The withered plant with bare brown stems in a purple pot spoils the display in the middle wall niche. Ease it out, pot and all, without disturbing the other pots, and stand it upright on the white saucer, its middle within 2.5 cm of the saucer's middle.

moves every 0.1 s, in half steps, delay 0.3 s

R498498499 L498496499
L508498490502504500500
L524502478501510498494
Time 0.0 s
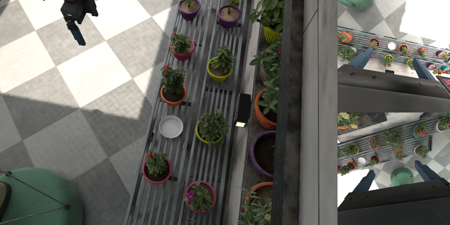C565 R496656237500600500479500402110e423653148 L430670404500600500521500598110e333669464

R498496499 L537506467503516495500
L545506463503518495492
L550508458503522493500
L554508457503522493495
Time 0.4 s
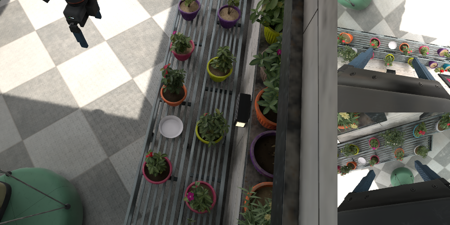C565 R496656237500600500479500402110e423653148 L434671400501600501527499596104e338665465

L559510453504524493500
L564510450504526493495
L567512445504528491500
L569510443504528491495
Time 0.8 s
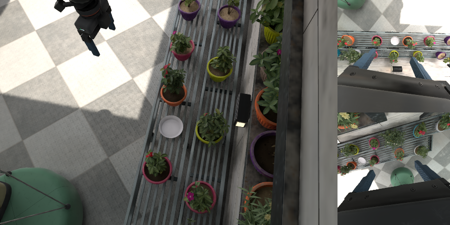C565 R496656237500600500479500402110e423652148 L446673392505600503542495591095e349655465

L570510440504530491500
L574512440504532491495
L578514437504532491500
L582514436506532490494
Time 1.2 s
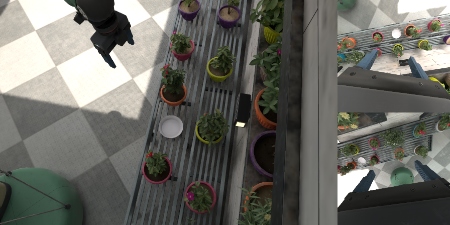C565 R496656237500600500479500402110e423652148 L461676380511599505559490580085e364642464

L581514434504534491500
L579514432504534489495e590414454
L577514433504534489500
L581512432506534488495
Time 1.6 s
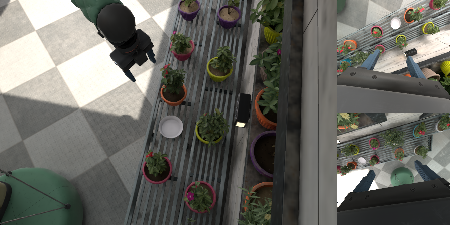C565 R496656237500600500479500402110e423652148 L475680369517598506573484566074e377630459

L583516433506534490500
L584514431504534491494e591424423
L583512431504532491500
L579510434504532491496
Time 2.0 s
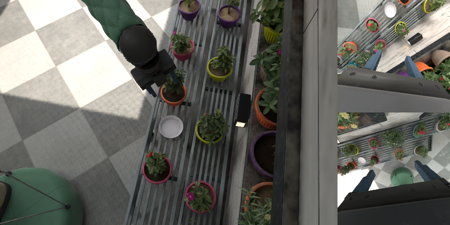C565 R496656237500600500479500402110e423652148 L492684355524597504586477546064e394614450

L575510435504532491500e579446418
L574512438504532491495e576446412
L570508440504530489500
L568510447504528491496e565484427
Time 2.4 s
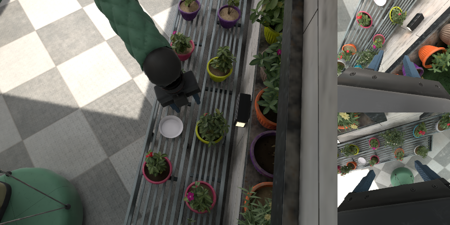C565 R496656237500600500479500402110e423652148 L511688340530595500593470522054e414598432

L567508452504526491500
L561506453504524493497
L555504452503524493500
L549502456503522493497
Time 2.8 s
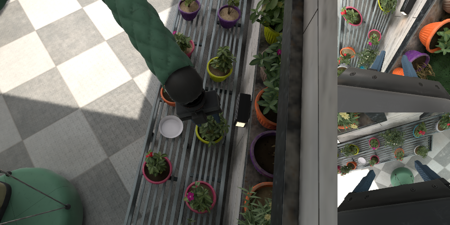C565 R496656237500600500479500402110e423652148 L526691329536593497593464502045e425592418

L546504458503520493500
L541504464503518493500
L529502475501512496500
L511500487
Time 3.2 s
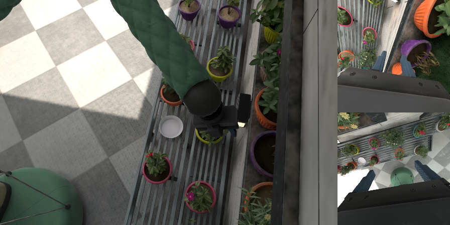C565 R496656237500600500479500402110e423652148 L536692321538592494591461488039e431592411

hold
hold
hold
hold
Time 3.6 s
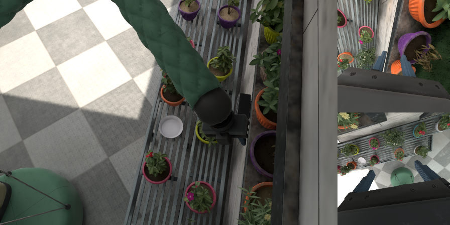C565 R496656237500600500479500402110e423652148 L541693317539592491590460481039e436593405

L496494499
L496492499
L496492499
hold
hold
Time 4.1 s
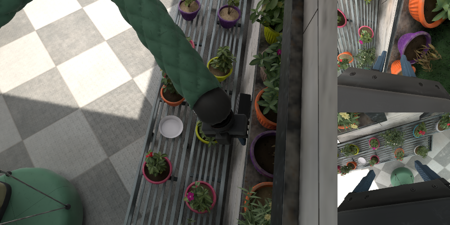C565 R496656237500600500479500402110e423652148 L540693317540591491589459481039e436593405

hold
L509502496502500500503
L523506495502500501496
L533512492501500504500
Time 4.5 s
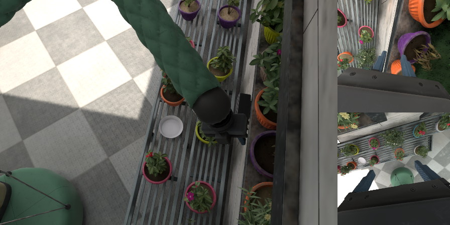C565 R496656237500600500479500402110e423652148 L540693317540591491589459481039e435593405

L535514492501500504490
L533516492501500504500
L531514493501500504500
L523516493501500504500
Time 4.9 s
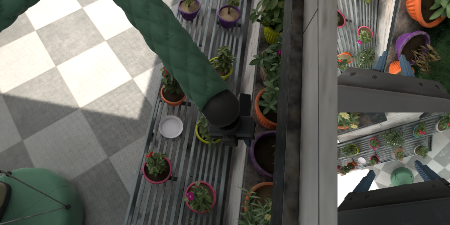C565 R496656237500600500479500402110e423652148 L547696316537592492590462481032e440595400

L519516493503502503496
L512514497
L508510498500500502500
hold
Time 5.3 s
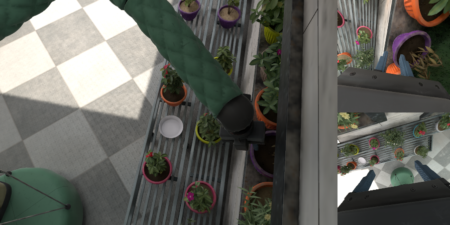C565 R496656237500600500479500402110e423652148 L552700315534594493591465480028e444598395

hold
hold
L498496499
L500500498
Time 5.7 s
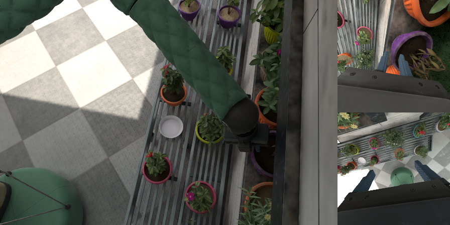C565 R496656237500600500479500402110e423652148 L554701315533594493592466480028e445599394

L501504496
L501506496
L499506496
L500504498
L500504498
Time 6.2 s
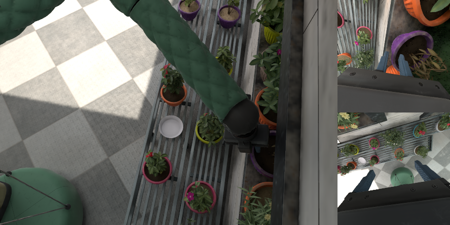C565 R496656237500600500479500402110e423652148 L554703314533594493592466480028e446599393

L501502498
L501502498e517512477
L501502498
L500502500
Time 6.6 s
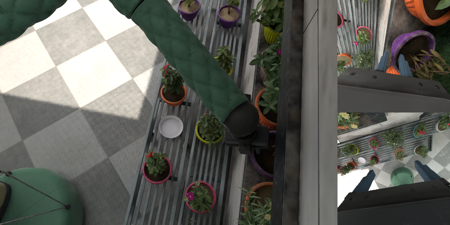C565 R496656237500600500479500402110e423652148 L555704314533594493592466480028e446600393

L500504500
L500502500e515512476
L500502498
L499500496
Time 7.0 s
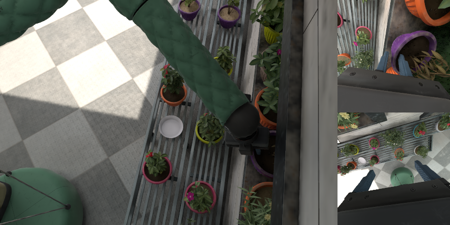C565 R496656237500600500479500402110e423652148 L555706314533594493592466480028e447600392

L500502498
L500502500
L500502500e515512478
L498496499e513516485
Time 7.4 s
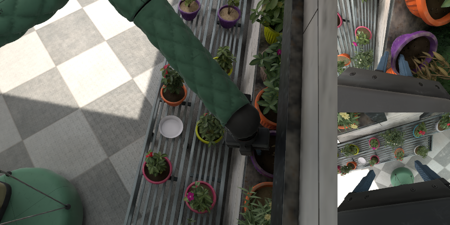C565 R496656237500600500479500402110e423652148 L556707314534594493592466480028e447599390

hold
hold
L498496500
hold
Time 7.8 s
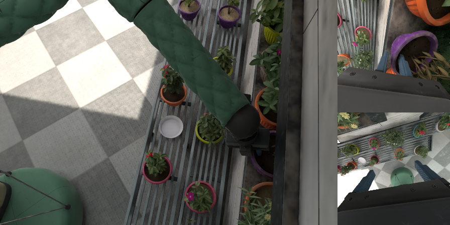C565 R496656237500600500479500402110e423652148 L556707314534594493592466480028e447600390

hold
L496494501502500500492
L496494499502500500472
hold
L496498499
hold
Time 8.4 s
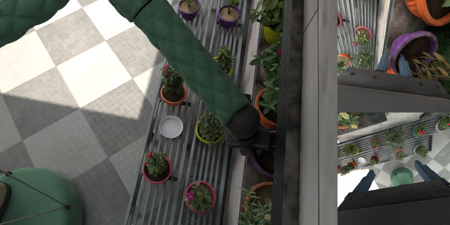C565 R496656237500600500479500402110e423652148 L556707314534594494592466480021e447599390

hold
hold
hold
hold
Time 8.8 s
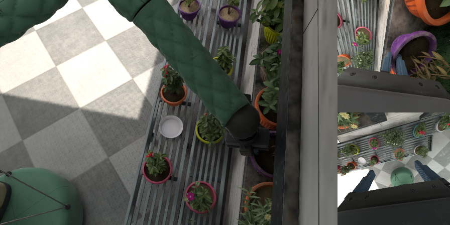C565 R496656237500600500479500402110e423652148 L556707314534594494592466479013e447599390

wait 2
L496496499
L494492499
L494488499
L494484499
L494478499
L494476499
L496478499
L496478499
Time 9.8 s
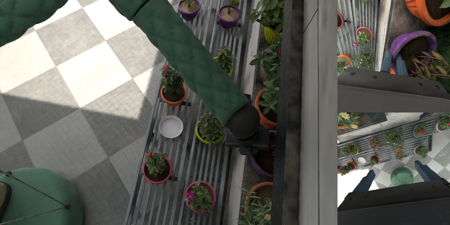C565 R496656237500600500479500402110e423652148 L555706314532594494592467480013e447598390

L498482499499500496500
L498486499
hold
hold
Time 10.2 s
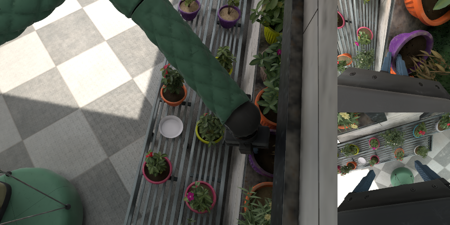C565 R496656237500600500479500402110e423652148 L555703314533594494592467480014e446597391

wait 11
L498492499498500492500
L498490499497500488500
L500490498497500486500
L500490498498500484500
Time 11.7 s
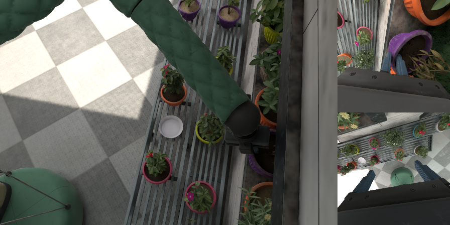C565 R496656237500600500479500402110e423652148 L555703314533594494592466480014e446597391

L500492498498500482500
L498492499496500484500
L498492499497500486500
L498490499497500488500
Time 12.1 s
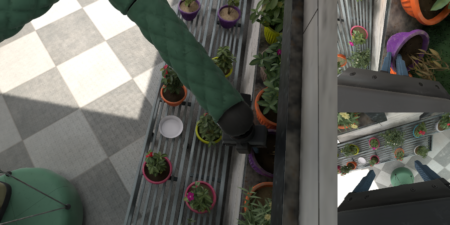C565 R496656237500600500479500402110e423652148 L555703314541591492589458480014e445596392

L496492499
hold
hold
hold
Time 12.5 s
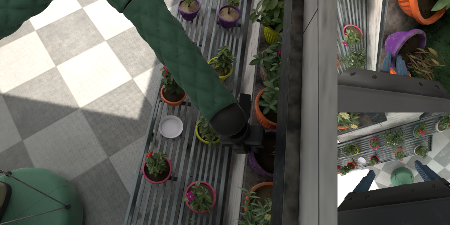C565 R496656237500600500479500402110e423652148 L555703314548587490585451481014e444595394

L496492499500500498500
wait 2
L496494501499500494500
L496496501498500492500
L494498501498500490500
L494498499499500488500
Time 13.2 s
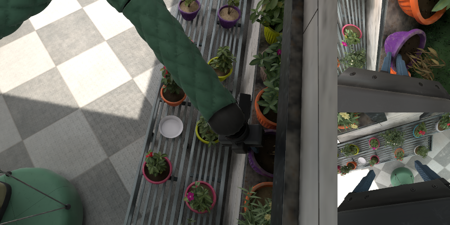C565 R496656237500600500479500402110e423652148 L555703314549586490584450481014e443594394

L494500499499500488500
L496502499497500488500
L494504499497500486500
L492504500497500486500
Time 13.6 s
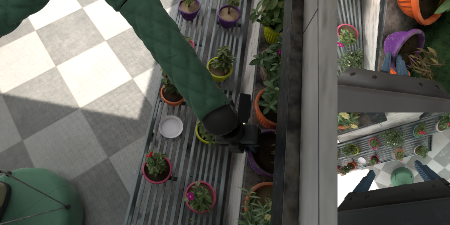C565 R496656237500600500479500402110e423652148 L554703314555583489581444482014e442594396

L492502502497500488500
L494502499498500490500
L494500499498500492500
L495500497499500494500
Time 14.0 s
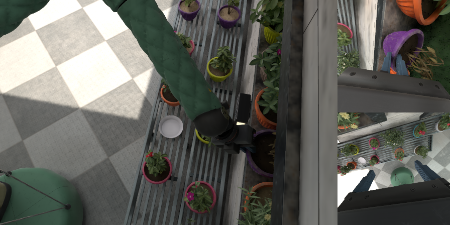C565 R496656237500600500479500402110e423652148 L554705314562578488576437483014e442596398

hold
hold
L496498499500500498500
hold
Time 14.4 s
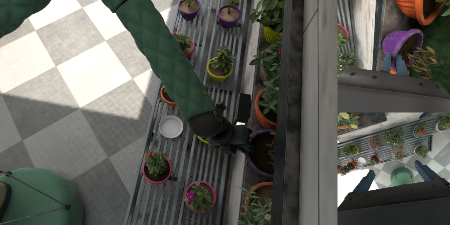C565 R496656237500600500479500402110e423652148 L553706314565574487573433484014e441599401

hold
hold
L498502499500500502515
L498502499500500502510
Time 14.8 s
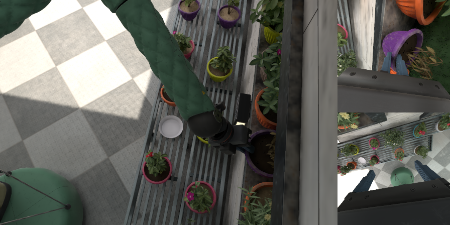C565 R496656237500600500479500402110e423652148 L553706314566574487572433484014e441599401

L496504499
L496500499
hold
hold
hold
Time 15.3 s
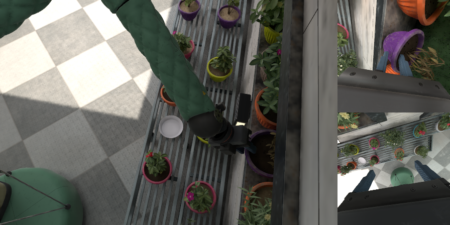C565 R496656237500600500479500402110e423652148 L553707314565575487573434484024e441599401

hold
hold
hold
L498498500
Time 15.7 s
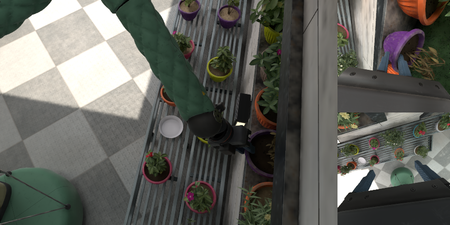C565 R496656237500600500479500402110e423652148 L553707314565575487573433484024e441599401

L500500498
L501500498
L501500498
hold
L500498498
L500498498
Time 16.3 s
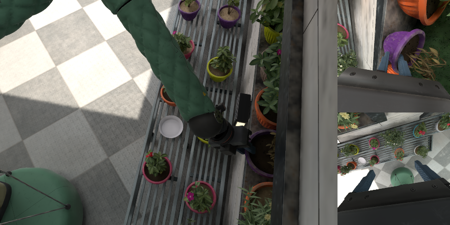C565 R496656237500600500479500402110e423652148 L553707314565575487573433484024e441600401

L501500498
hold
L501498498
L501500498
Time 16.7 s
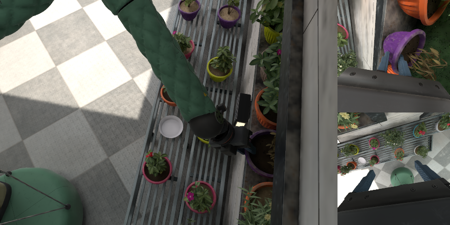C565 R496656237500600500479500402110e423652148 L554708314565575487573433484024e442600400

hold
L498496499
L498498500
hold
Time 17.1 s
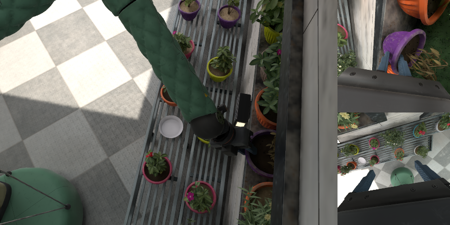C565 R496656237500600500479500402110e423652148 L554708314565574487573433484024e442600400

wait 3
L496496501500500500496
L496494499500500500475
L496494499
hold
hold
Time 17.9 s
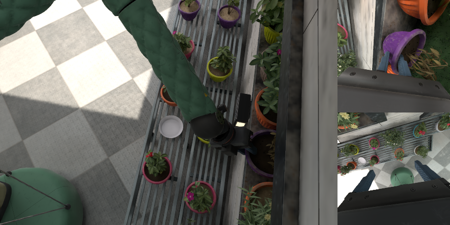C565 R496656237500600500479500402110e423652148 L554708314565574486573433484019e442600400

hold
hold
hold
hold
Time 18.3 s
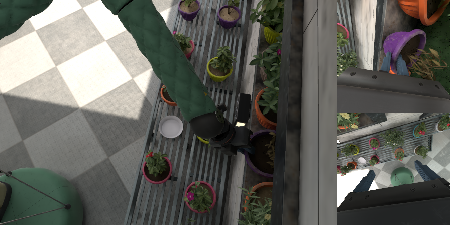C565 R496656237500600500479500402110e423652148 L554707314564575487573434484017e442599400

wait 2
L500496498
L501494498
L501490498
L501486498
L500482498
L500478498
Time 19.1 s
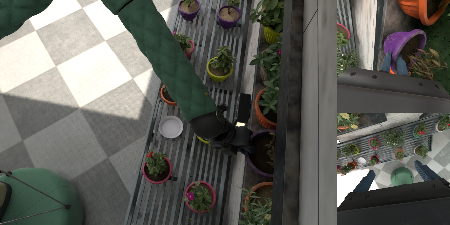C565 R496656237500600500479500402110e423652148 L554707314564576487574435483016e442599399

L496476499
L496474499
L498478499
L498478499
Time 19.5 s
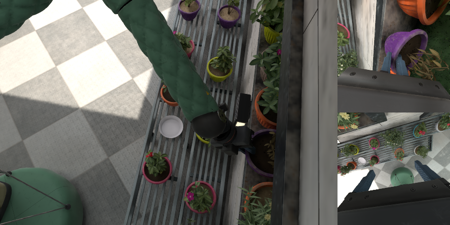C565 R496656237500600500479500402110e423652148 L554706314564576487574435483014e442598399

L498484499498500492500
hold
hold
hold
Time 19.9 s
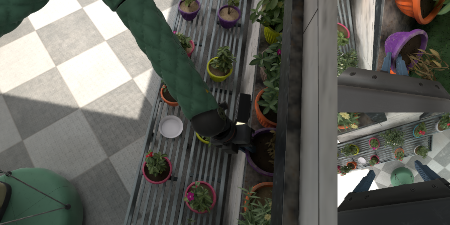C565 R496656237500600500479500402110e423652148 L554703314564575487574434484014e441596400

L498488499
hold
L498490499499500494500
hold
hold
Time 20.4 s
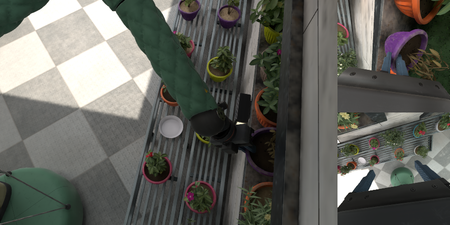C565 R496656237500600500479500402110e423652148 L554704314565575487573434484014e441597400

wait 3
L498488499
hold
L500488500
L500490500501500494500
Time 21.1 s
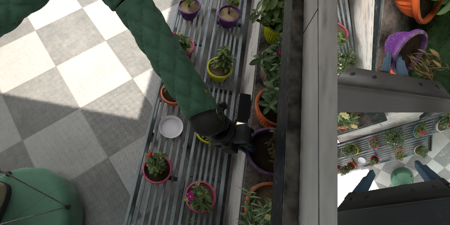C565 R496656237500600500479500402110e423652148 L554704314565575486573434484014e441597400

hold
L496490499499500494500
hold
L498488499
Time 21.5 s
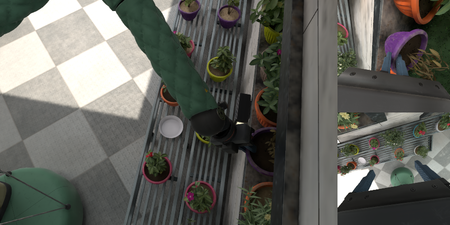C565 R496656237500600500479500402110e423652148 L554703314565575487573434484014e441597400

hold
hold
hold
hold
